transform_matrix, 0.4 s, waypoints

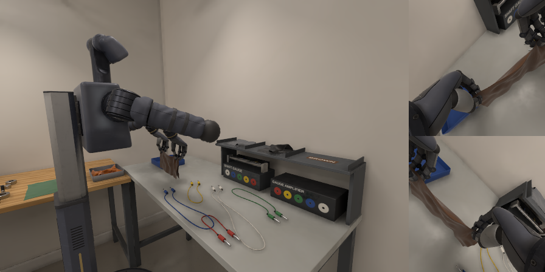R 395 -13 146, -14 1 -99, 98 15 -13, 0, tips 16 43 123, 21 56 126, 4 52 125, -13 49 121, -27 51 109. L 402 187 147, -13 0 -99, -97 20 13, 0, tips 16 -42 122, 20 -57 125, 4 -56 125, -13 -51 122, -28 -53 110. Base. Camera -144 -950 432, 61 77 -15, 78 -62 -2
right matrix: -0.145 0.980 -0.136 0.395 0.989 0.147 0.005 -0.013 0.025 -0.134 -0.991 0.146; gripper: 0.000; thumb: 0.016 0.043 0.123; index: 0.021 0.056 0.126; middle: 0.004 0.052 0.125; ring: -0.013 0.049 0.121; little: -0.027 0.051 0.109
left matrix: -0.200 -0.971 -0.131 0.402 -0.979 0.202 0.002 0.187 0.025 0.129 -0.991 0.147; gripper: 0.000; thumb: 0.016 -0.042 0.122; index: 0.020 -0.057 0.125; middle: 0.004 -0.056 0.125; ring: -0.013 -0.051 0.122; little: -0.028 -0.053 0.110
base: 0.000 0.000 0.000

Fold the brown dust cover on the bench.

right matrix: -0.148 0.979 -0.142 0.392 0.989 0.150 0.003 -0.013 0.024 -0.140 -0.990 0.146; gripper: 0.001; thumb: 0.017 0.056 0.117; index: 0.020 0.044 0.122; middle: 0.004 0.048 0.123
left matrix: -0.199 -0.970 -0.137 0.399 -0.980 0.201 0.000 0.187 0.028 0.135 -0.991 0.147; thumb: 0.017 -0.054 0.117; index: 0.020 -0.046 0.121; middle: 0.004 -0.052 0.123; little: -0.028 -0.054 0.110
